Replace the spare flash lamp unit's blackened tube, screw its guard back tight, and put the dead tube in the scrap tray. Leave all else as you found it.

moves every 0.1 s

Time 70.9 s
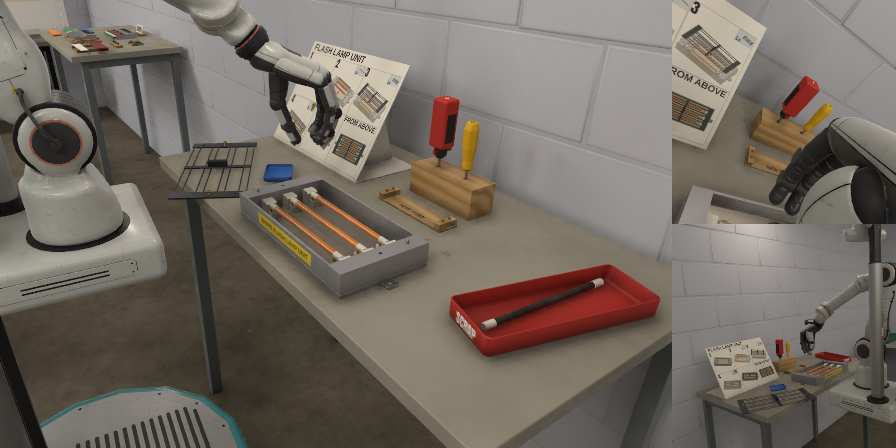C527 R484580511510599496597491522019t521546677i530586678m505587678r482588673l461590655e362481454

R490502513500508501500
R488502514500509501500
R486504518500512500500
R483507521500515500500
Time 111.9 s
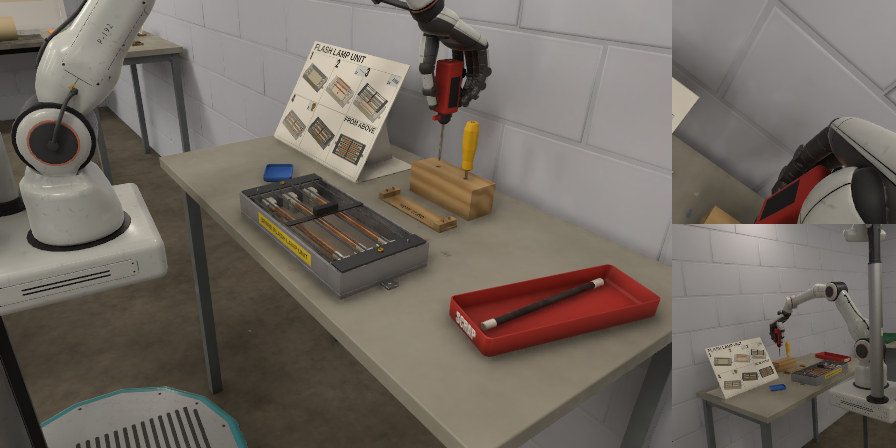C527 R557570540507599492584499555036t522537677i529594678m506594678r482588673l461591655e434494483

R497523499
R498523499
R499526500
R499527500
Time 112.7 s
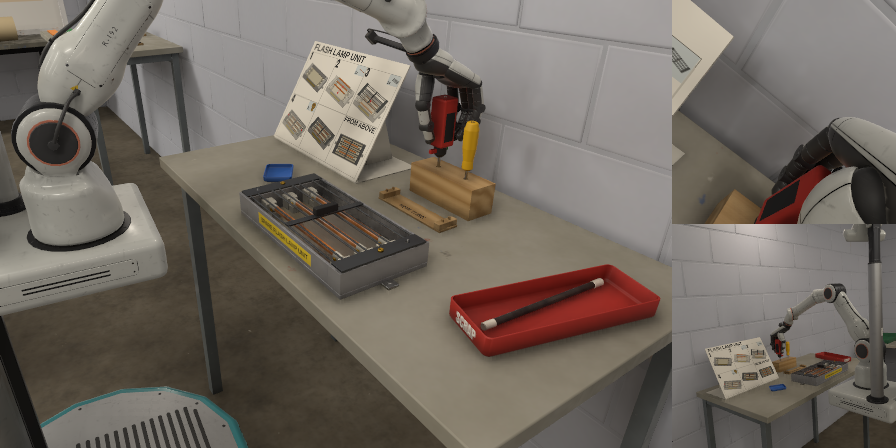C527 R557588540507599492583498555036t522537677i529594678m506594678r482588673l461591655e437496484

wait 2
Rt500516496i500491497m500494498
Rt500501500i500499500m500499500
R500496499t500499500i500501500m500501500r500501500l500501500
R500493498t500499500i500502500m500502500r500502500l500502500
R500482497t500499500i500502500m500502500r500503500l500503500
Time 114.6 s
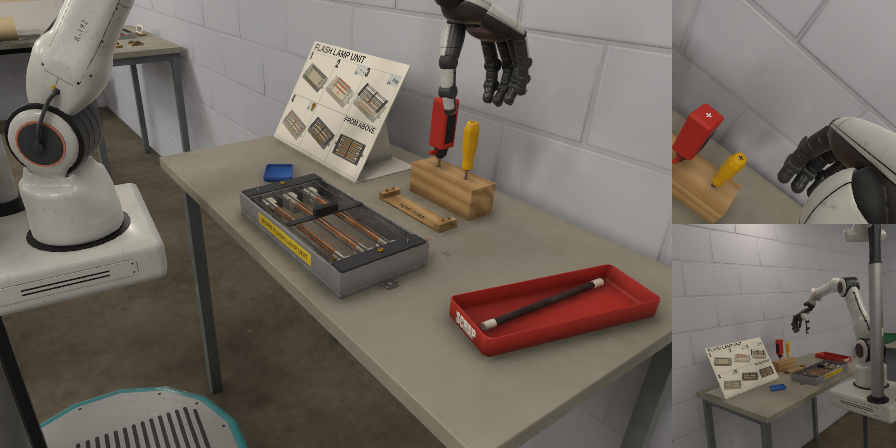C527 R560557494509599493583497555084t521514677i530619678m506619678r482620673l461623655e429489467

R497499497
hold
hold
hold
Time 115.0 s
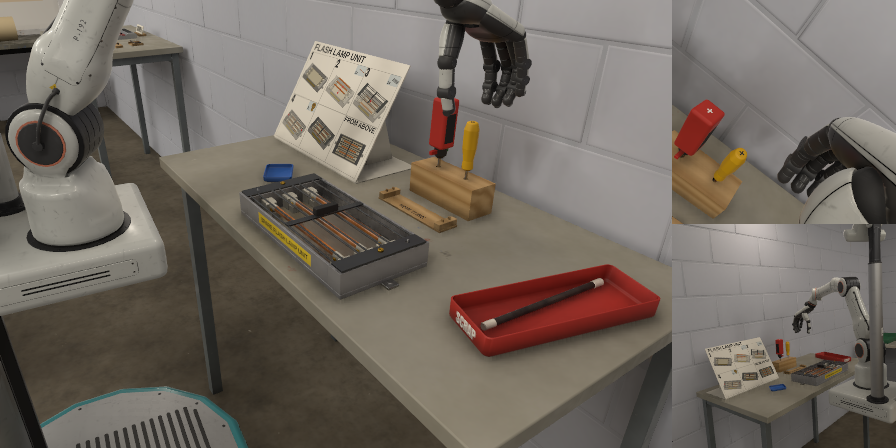C527 R559558493508599492583498555084t521514677i530619678m506619678r482620673l461623655e429489467

hold
R498499500
hold
hold
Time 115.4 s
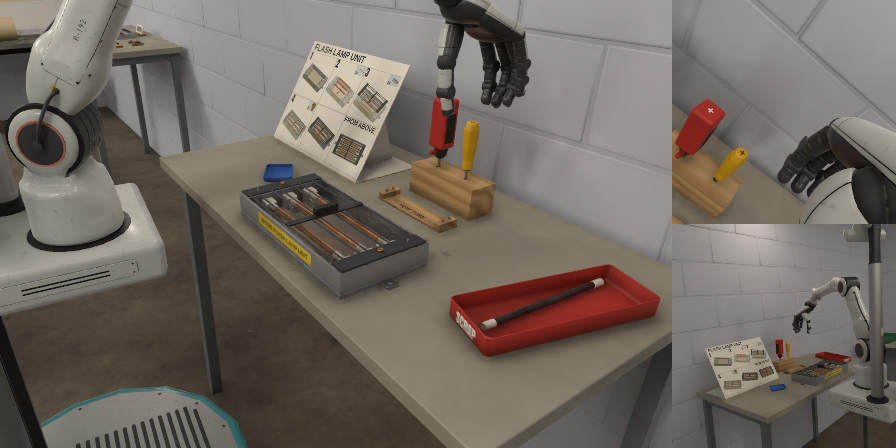C527 R559558493508599492583498555084t521514677i530619678m506619678r482620673l461623655e429488467

hold
hold
hold
hold
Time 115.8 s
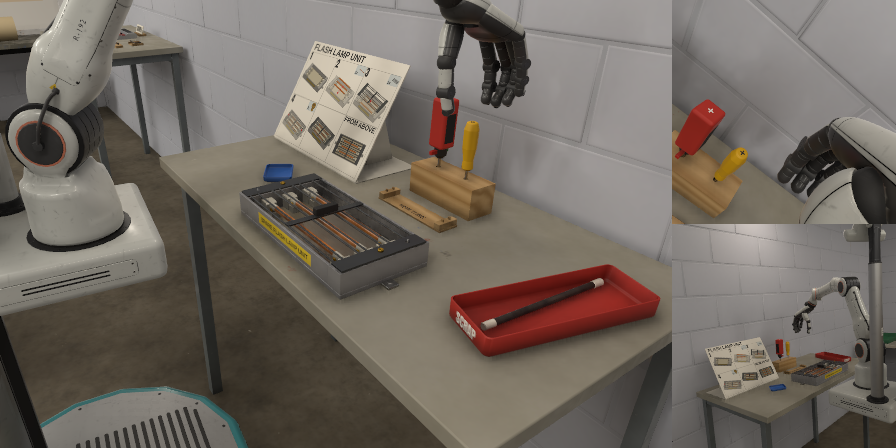C527 R559558493508599492583498555084t521514677i530619678m506619678r482620673l461623655e429488467

done
